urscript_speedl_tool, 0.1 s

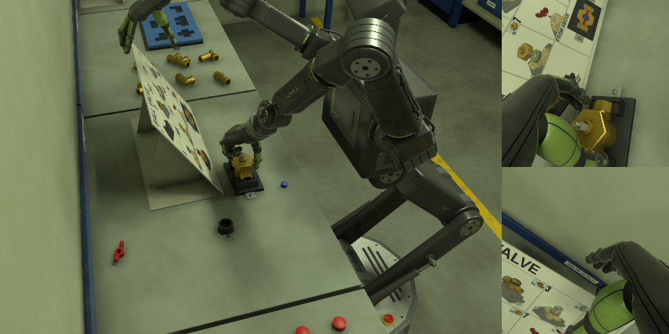R -255 594 1144, 0 100 0, -96 0 -28, 96, tips 15 -12 123, 21 106 124, 4 106 125, -13 107 122, -28 104 102. L -27 862 1020, 1 100 0, 81 0 -58, 66, tips 15 -6 124, 24 -87 126, 7 -88 126, -10 -40 66, -21 -39 60. Base. Camera 928, -1 66 75, 100 1 0

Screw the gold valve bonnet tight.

speedl(in_tool([0.010, 0.007, 0.002, 0.00, 0.00, 0.00]), a=5) # right
rq_move(0) # right
set_thumb([0.000, 0.000, 0.000]) # right
set_index([0.000, 0.000, 0.000]) # right
set_middle([0.000, 0.000, 0.000]) # right
set_ring([0.000, 0.000, 0.000]) # right
set_little([0.000, 0.000, 0.000]) # right
speedl(in_tool([-0.009, 0.002, 0.002, 0.00, 0.00, 0.00]), a=5) # left
rq_move(78) # left
set_thumb([0.000, 0.000, 0.000]) # left
set_index([0.000, 0.000, 0.000]) # left
set_middle([0.000, 0.000, 0.000]) # left
set_ring([0.000, 0.000, 0.000]) # left
set_little([0.000, 0.000, 0.000]) # left
set_base([0.000, 0.000, 0.00])
